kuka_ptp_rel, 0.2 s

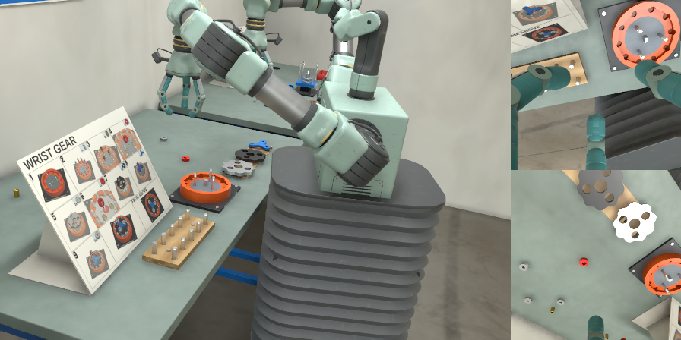R joints 8 133 3 113 -78 101 77, 311 -420 295, 0 0 -100, 0 100 0, 142, tips 0 -82 147, 71 41 147, -71 41 147. L joints 123 7 -97 80 -96 115 -55, 465 -24 280, 0 0 -100, 2 -100 0, 57, tips 0 45 147, 28 -16 147, -28 -16 147. Torso joints 316. Base. Camera 262 1250 676, 0 -92 -39, -99 -4 11

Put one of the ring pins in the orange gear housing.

L: PTP_REL {A1 -1.09, A2 1.78, A3 0.33, A4 3.69, A5 -0.41, A6 -1.50, A7 2.55}
L: GRIP(34.8)
L: SET_thumb({thumb_x 0.0, thumb_y -6.8, thumb_z 0.0})
L: SET_index({index_x -6.5, index_y 4.6, index_z 0.0})
L: SET_middle({middle_x 6.5, middle_y 4.6, middle_z 0.0})
